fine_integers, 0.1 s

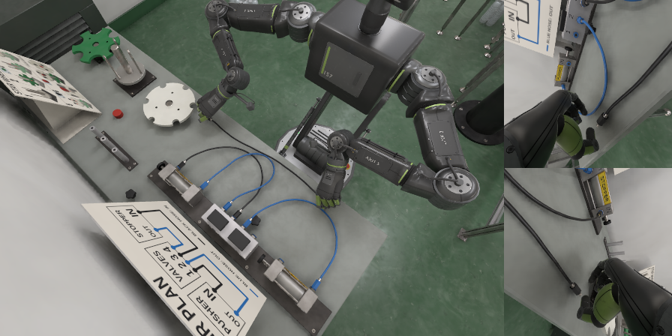R 431 -358 35, 1 -54 -84, 100 1 0, 14, tips 18 26 107, 17 68 108, 6 43 74, -10 40 66, -21 39 59. L 410 228 36, 0 54 -84, -100 1 1, 14, tips 17 -26 106, 17 -68 107, 6 -43 74, -10 -40 66, -21 -39 60. Base. Camera 748 200 885, -28 -28 -92, -66 75 -3
43122,-35810,3535,18809,19078,-5556,1424,1770,2625,10678,1726,6761,10777,576,4337,7445,-973,4027,6594,-2148,3894,5939,40965,22823,3567,-18829,19084,5655,1417,1733,-2626,10630,1737,-6769,10724,645,-4317,7432,-988,-4014,6587,-2146,-3914,5961,0,0,0

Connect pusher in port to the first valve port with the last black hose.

43320,-36183,1599,18473,19248,-5525,1424,1794,2580,10651,1728,6813,10781,568,4346,7464,-980,4104,6533,-2096,3888,5938,40975,22467,1673,-18622,19159,5546,1477,1683,-2543,10620,1740,-6758,10723,646,-4319,7444,-989,-4006,6518,-2159,-3939,5957,18,-5,0
